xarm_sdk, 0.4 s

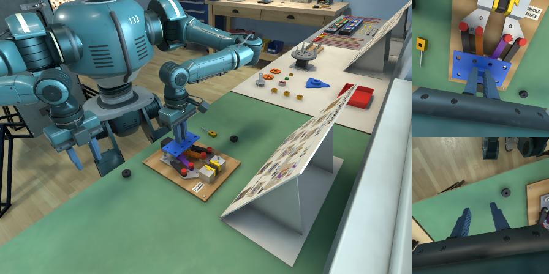R 321 -219 937, 0 0 -100, -16 99 0, 41. L 356 45 900, 0 0 -100, 25 -97 0, 13. Base. Camera 873 -245 1352, -63 48 -61, 62 79 -2
right.set_servo_cartesian([320.5, -219.3, 937.3, 179.8, 0.2, -170.6])
right.set_gripper_position(315)
left.set_servo_cartesian([356.1, 45.4, 900.3, -179.8, 0.1, 14.4])
left.set_gripper_position(99)
base.move(0.0, 0.0, 0.0)

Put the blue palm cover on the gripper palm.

right.set_servo_cartesian([320.4, -219.0, 937.3, 179.8, 0.2, -170.6])
left.set_servo_cartesian([353.4, 33.7, 891.1, -180.1, -0.1, 15.0])
left.set_gripper_position(0)
base.move(-0.1, -0.1, 0.0)
